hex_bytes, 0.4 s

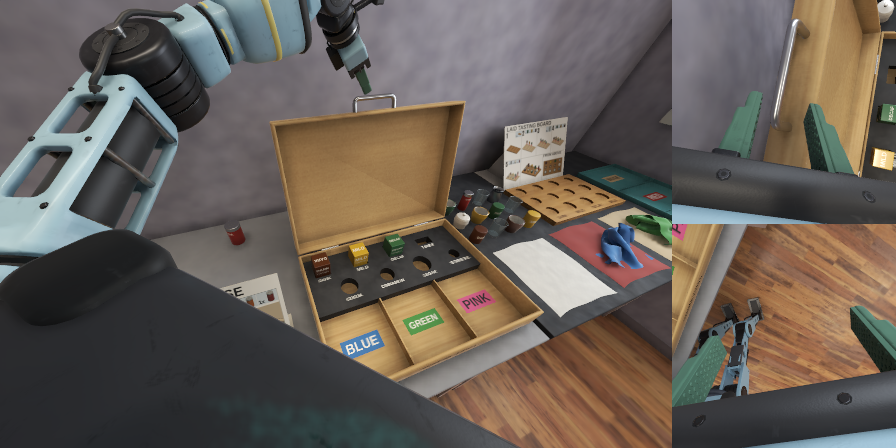R 563 209 86, 0 100 0, 90 0 -43, 110. L 67 120 643, 41 75 52, 30 43 -85, 38. Base. Head 26 43. Camera 1446, 0 68 73, 100 0 0

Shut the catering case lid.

8008008008008008000008327FD8CF800800800AC0800800800800800
